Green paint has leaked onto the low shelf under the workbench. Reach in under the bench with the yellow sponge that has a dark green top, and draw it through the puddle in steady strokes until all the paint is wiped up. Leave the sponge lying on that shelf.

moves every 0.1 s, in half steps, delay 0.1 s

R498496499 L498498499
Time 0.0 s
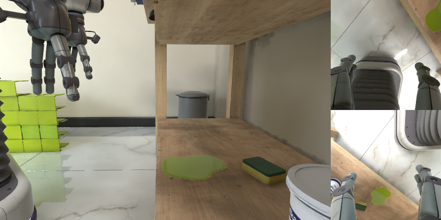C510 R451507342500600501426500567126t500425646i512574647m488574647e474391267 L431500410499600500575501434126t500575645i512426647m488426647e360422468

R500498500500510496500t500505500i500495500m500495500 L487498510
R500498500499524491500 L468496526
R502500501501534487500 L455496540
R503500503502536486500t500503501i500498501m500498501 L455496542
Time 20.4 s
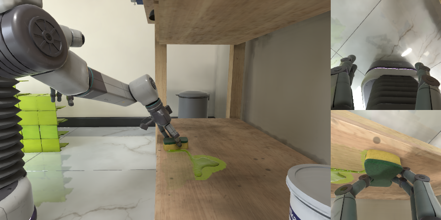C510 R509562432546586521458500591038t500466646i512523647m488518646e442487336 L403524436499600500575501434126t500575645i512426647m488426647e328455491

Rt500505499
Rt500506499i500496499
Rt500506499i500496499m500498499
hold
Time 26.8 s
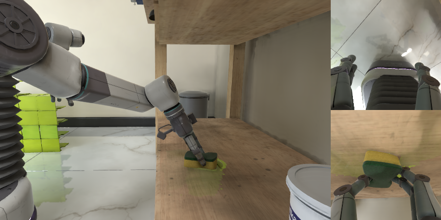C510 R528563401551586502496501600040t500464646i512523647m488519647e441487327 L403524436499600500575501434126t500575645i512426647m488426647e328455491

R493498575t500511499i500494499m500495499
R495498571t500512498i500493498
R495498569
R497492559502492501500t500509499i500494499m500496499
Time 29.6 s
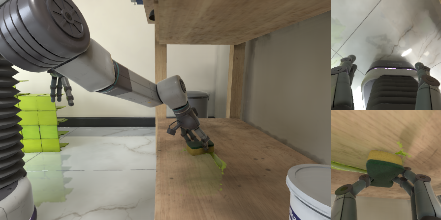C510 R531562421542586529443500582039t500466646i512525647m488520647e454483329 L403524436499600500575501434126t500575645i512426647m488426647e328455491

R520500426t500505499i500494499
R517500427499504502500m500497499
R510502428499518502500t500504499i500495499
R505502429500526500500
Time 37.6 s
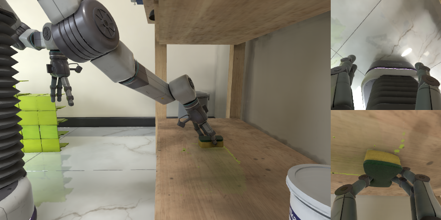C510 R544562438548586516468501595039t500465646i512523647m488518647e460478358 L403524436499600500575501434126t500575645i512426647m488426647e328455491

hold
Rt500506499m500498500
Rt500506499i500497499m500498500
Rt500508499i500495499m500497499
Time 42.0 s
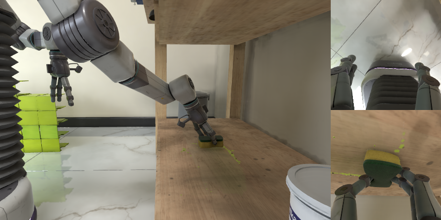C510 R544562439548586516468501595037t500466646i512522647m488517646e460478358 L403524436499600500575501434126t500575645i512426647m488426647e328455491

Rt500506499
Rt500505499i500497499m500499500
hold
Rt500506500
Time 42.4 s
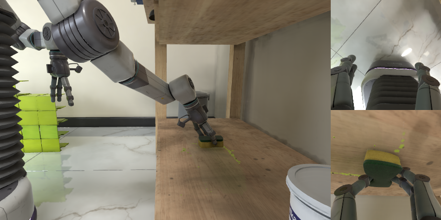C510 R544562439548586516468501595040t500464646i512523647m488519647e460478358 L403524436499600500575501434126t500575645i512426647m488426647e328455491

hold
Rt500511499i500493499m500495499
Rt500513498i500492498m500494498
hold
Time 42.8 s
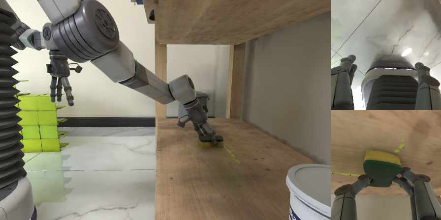C510 R544562439548586516468501595040t500464646i512523647m488518647e460478358 L403524436499600500575501434126t500575645i512426647m488426647e328455491

Rt500510498i500494499m500495499
Rt500508499i500495499m500497500
R501496498t500507499m500498500
R499490508500494500500t500506499i500496499
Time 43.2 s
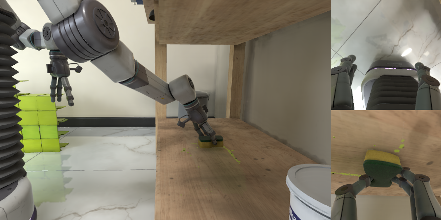C510 R544562439548586516468501595038t500466646i512523647m488518647e460478358 L403524436499600500575501434126t500575645i512426647m488426647e328455491

R495482524500488500500t500506499m500498499
R488480560502482501500t500505499i500497499
R483484590502478501500m500498499
R484498586500482500500
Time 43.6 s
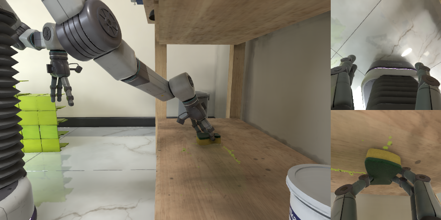C510 R542560450546586522457500590040t500465646i512525647m488519647e461475365 L403524436499600500575501434126t500575645i512426647m488426647e328455491

R491512555500486500500t500505499
R502512501500490500500t500506499i500494499
R510502459502490501500t500508499i500493499m500496499
R521502433502490501500t500512498i500491498m500494498
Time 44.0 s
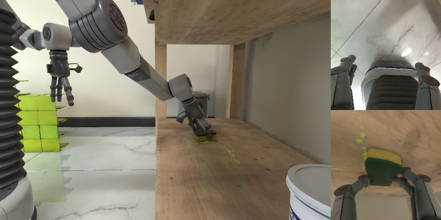C510 R541562456544586525450501587041t500464646i512525647m488520647e462471372 L403524436499600500575501434126t500575645i512426647m488426647e328455491

R530502426500492500500t500513498i500489497m500492498
R537500426500494500500t500510498i500491497m500493498
R539498425500498500500t500507499i500493498m500495499
R537498425500508500500t500505499i500494499m500497499
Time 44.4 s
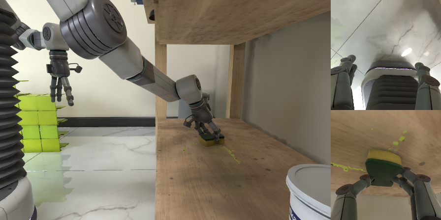C510 R548562440543586528446500584036t500468646i512523647m488518646e464476356 L403524436499600500575501434126t500575645i512426647m488426647e328455491

R528498425498516499500t500504499i500495499
R520500424498524499500t500503500m500498500
R511502425500528500500i500495499
R507504421499526502500
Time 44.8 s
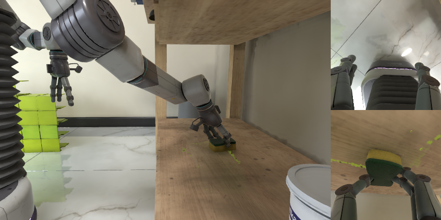C510 R553562426547586521458500591040t500465646i512524647m488520647e464479347 L403524436499600500575501434126t500575645i512426647m488426647e328455491

R504502422499522502500t500505499i500495499
R505500420498520499500t500505499i500495499m500497499
R504498422498518499500
R500500422498516499500
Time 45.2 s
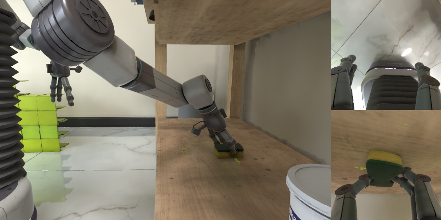C510 R554562413549586515470500595041t500465646i512525647m488520647e462480340 L403524436499600500575501434126t500575645i512426647m488426647e328455491

R496502425500516500500
R491502421500516500500t500507499i500493499m500495499e477510460
R487500417500516500500t500508499m500494499
R481502419497514501500i500492499
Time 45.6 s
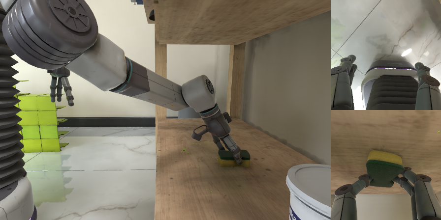C510 R553562396550586510482499598041t500465646i512526648m488521647e456483327 L403524436499600500575501434126t500575645i512426647m488426647e328455491

R479502420497514501500i500492498
R472500420t500506499m500495499
R464500418500506500500t500505499i500493498m500496499
R460498423i500494499
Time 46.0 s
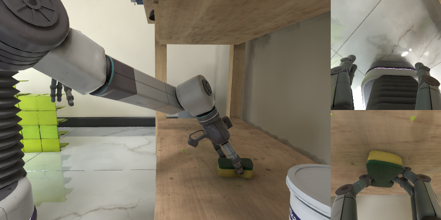C510 R549562382550586507487500599040t500466646i512525647m488520647e451483319 L403524436499600500575501434126t500575645i512426647m488426647e328455491

R458498429t500504499
R454498432498496499500m500497499
R451500435498492499500
R446500437499488502500
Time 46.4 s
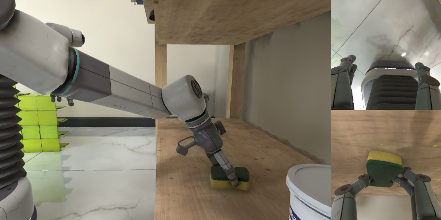C510 R540562369551586507486500599042t500464646i512526648m488521647e443481305 L403524436499600500575501434126t500575645i512426647m488426647e328455491

R443500440499484502500t500508499i500493498m500495499
R438500446500480500500t500510499i500491498m500493499
R435498454500482500500t500510498m500493498
R431500463500486500500
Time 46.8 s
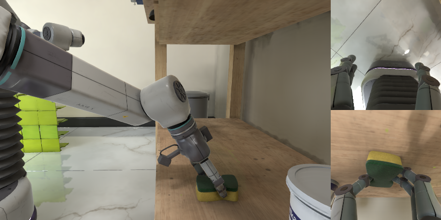C510 R528562358549586513474500597040t500466646i512525647m488520647e436475291 L403524436499600500575501434126t500575645i512426647m488426647e328455491

R434502475498488499500t500507499i500493499m500495499
R454502486t500505499i500494498m500497499
R481500494499498502500i500495499m500497500
Rm500497500
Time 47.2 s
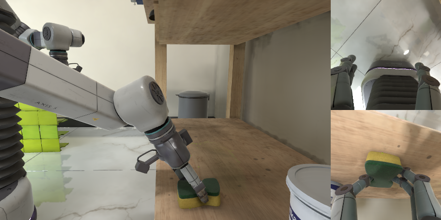C510 R518562354549586516468500595039t500465646i512524647m488519647e429470283 L403524436499600500575501434126t500575645i512426647m488426647e328455491

Rt500505499i500496499
Rm500497499
hold
hold
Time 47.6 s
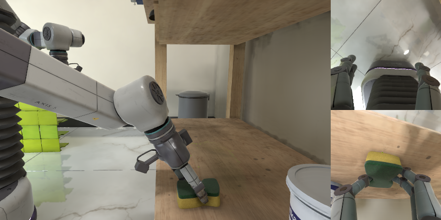C510 R518562354548586516468500595041t500464646i512525647m488520647e429470283 L403524436499600500575501434126t500575645i512426647m488426647e328455491

Rt500509499i500493499m500495499
Rt500511498i500492498m500493498
Rt500512498i500491498
Rt500510498i500492498
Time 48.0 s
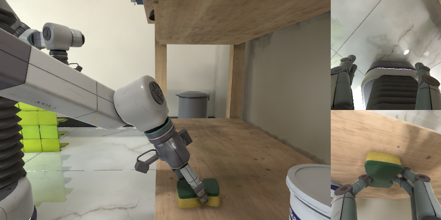C510 R518562354548586516468500595038t500466646i512524647m488519647e429470283 L403524436499600500575501434126t500575645i512426647m488426647e328455491

Rt500508499i500494498m500496499
Rt500506499
Rt500505500i500496499m500497500
Rm500498500
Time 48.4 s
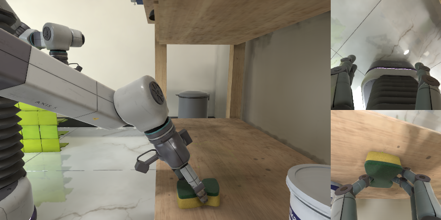C510 R518562354548586516468500595039t500466646i512524647m488519647e429470283 L403524436499600500575501434126t500575645i512426647m488426647e328455491

Rt500505499
Ri500496499
Rt500505499
Rt500506499
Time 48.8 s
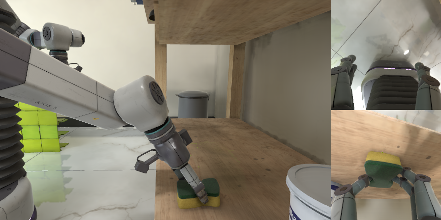C510 R518562354548586516468500595041t500464646i512525647m488520647e429470283 L403524436499600500575501434126t500575645i512426647m488426647e328455491

Rt500509499i500493499m500495499
Rt500511498i500492498m500494498
Ri500491498m500493498
Ri500493498m500494498
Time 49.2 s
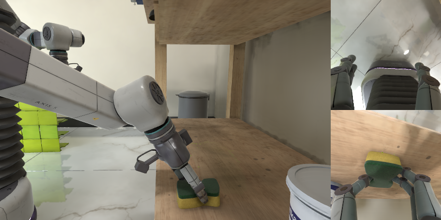C510 R518562354548586516468500595039t500465646i512524647m488519647e429470283 L403524436499600500575501434126t500575645i512426647m488426647e328455491

Rt500507499i500494499m500496499
Rt500506499i500495499m500497499
hold
Rt500505500i500496499m500498500
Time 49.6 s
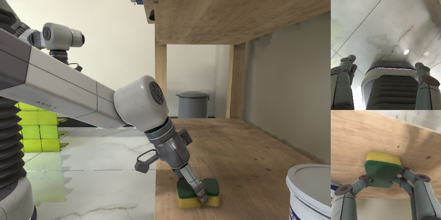C510 R518562354548586516468500595039t500465646i512524647m488519647e429470283 L403524436499600500575501434126t500575645i512426647m488426647e328455491

hold
hold
hold
Rt500507499i500495499m500496499
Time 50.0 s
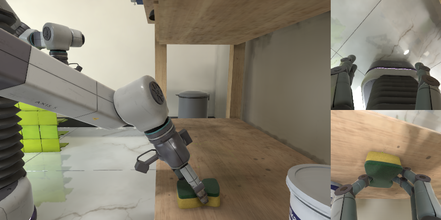C510 R518562354548586516468500595041t500464646i512524647m488520647e429470283 L403524436499600500575501434126t500575645i512426647m488426647e328455491

Rt500508499i500494499
hold
hold
hold
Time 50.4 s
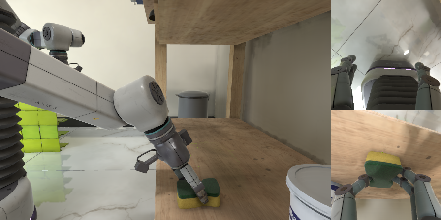C510 R518562354548586516468500595041t500464646i512524647m488520647e429470283 L403524436499600500575501434126t500575645i512426647m488426647e328455491

Rt500507499i500495499
Rt500506499m500497499
R496500500
R499500519e499516519
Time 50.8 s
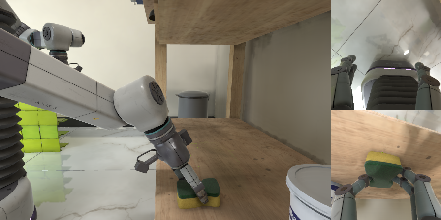C510 R518562354548586516468500595041t500464646i512524647m488520647e429470283 L403524436499600500575501434126t500575645i512426647m488426647e328455491

R502500544t500507499e505526535
R505498562t500510498i500493498m500495498
R508496570t500514498i500491498m500492498
R510496575t500515497i500490497m500492498
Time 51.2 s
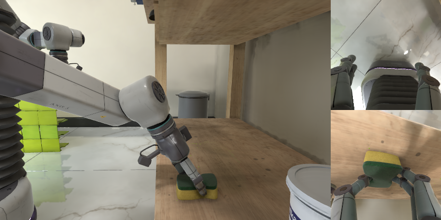C510 R519563363548586516468500595040t500464646i512523647m488519646e430474288 L403524436499600500575501434126t500575645i512426647m488426647e328455491

R511498578i500491498
R512498576t500510498i500494498m500496499
R514498573t500507499i500496499m500498500
R512496572t500506499i500497499m500499500
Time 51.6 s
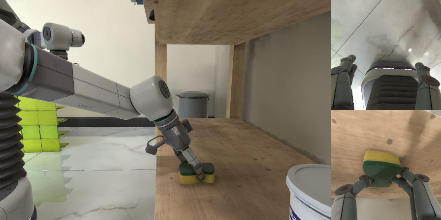C510 R521563379548586516468501595035t500467645i512521646m488516646e434479298 L403524436499600500575501434126t500575645i512426647m488426647e328455491

R506496574t500505499i500498499m500499500
R500496574i500497500m500499500
R499496571t500505500i500497500m500499500
R496496568
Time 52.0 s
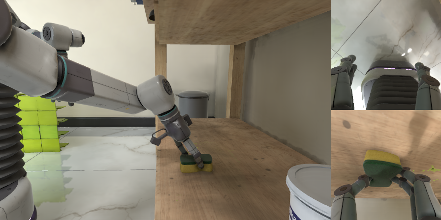C510 R523562395548586516468500595040t500464646i512524647m488519647e438484313 L403524436499600500575501434126t500575645i512426647m488426647e328455491

R494496567
R491498563t500509499i500494499m500497499
R493500560t500510498i500493498m500496499
R495500559t500511498
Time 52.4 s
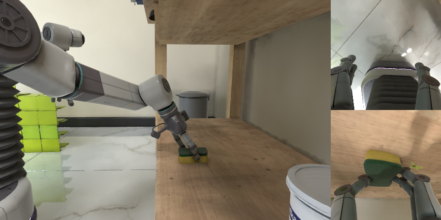C510 R522562407548586516468500595041t500463646i512524647m488519647e440486321 L403524436499600500575501434126t500575645i512426647m488426647e328455491

R500498558t500510498
R502498559500502500500t500508499i500495499m500497499
R503498557500506500500t500507499i500496499
R507496557502510501500t500506499m500498499
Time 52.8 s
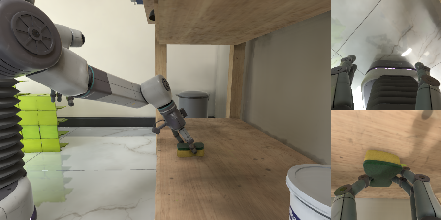C510 R522562421549586515470501595039t500465646i512523647m488518647e442487335 L403524436499600500575501434126t500575645i512426647m488426647e328455491

R514496555502510501500
R520496556i500496499
R523498555t500509499i500494499m500496499
R521498550500496500500t500512498i500492498m500494499
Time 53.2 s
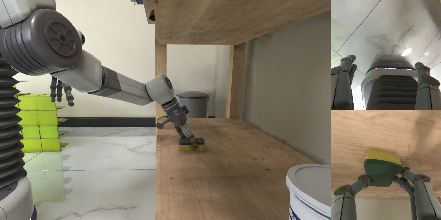C510 R525562431549586513475500597040t500464646i512524647m488519646e444486345 L403524436499600500575501434126t500575645i512426647m488426647e328455491

R514498549501492498500t500513498i500491498
R506498550501490498500t500511498i500492498
R500498552500490500500t500508499i500494499m500496499
R495498554502490501500t500507499i500496499m500498499
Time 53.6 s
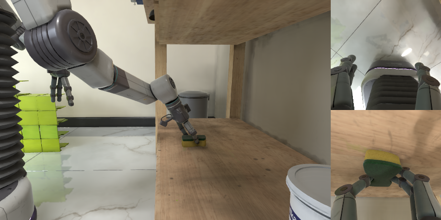C510 R528562443549586515469501595036t500466645i512522647m488517646e449483357 L403524436499600500575501434126t500575645i512426647m488426647e328455491

R494498556502490501500t500506499
R492500557502490501500t500505500i500497499m500499500
R493498555500490500500
R490498552500492500500m500499500
